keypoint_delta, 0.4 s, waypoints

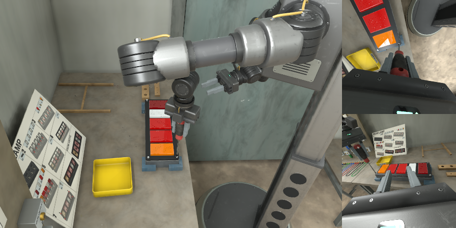R 194 767 1040, -91 20 -36, -36 0 93, 41. L 77 771 787, -1 100 0, 90 1 -44, 32. Base. Camera 967, 4 66 75, 100 -6 0

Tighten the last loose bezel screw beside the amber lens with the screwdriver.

R500500500 L499503500460500502543501496 B500500500
